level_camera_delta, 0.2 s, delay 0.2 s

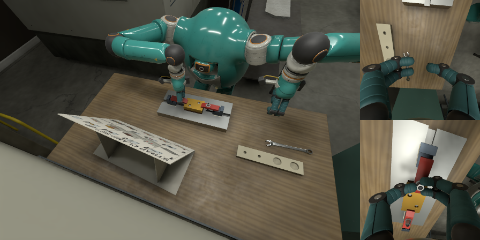R -50 583 492, 0 100 0, 4 0 100, 5, tips 0 -14 130, 12 8 130, -12 8 131. L 292 499 355, 0 100 0, 32 0 95, 22, tips 0 20 130, 12 -18 130, -12 -19 130. Base. Camera 660, -8 84 54, 100 9 0

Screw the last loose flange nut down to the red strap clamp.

R500500500501604501495t500506497i500497498m500495497 L500500500500500500501t500500500i500500500m500500500 B500500500
